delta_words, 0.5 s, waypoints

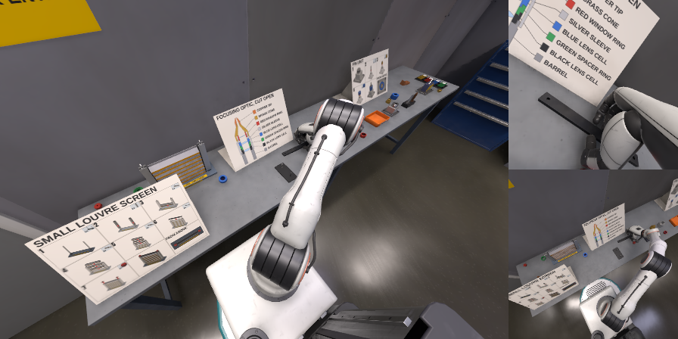R 285 780 784, 0 100 0, -52 0 86, 14, tips 25 41 155, 24 92 156, 9 62 106, -14 57 93, -30 55 85. Base. Head -34 52. Camera 778, 0 79 62, 100 0 0

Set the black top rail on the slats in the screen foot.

R down 2 tipaway 0 close 14t500508498i501491498m500499495r500501497l501501496 B500500500
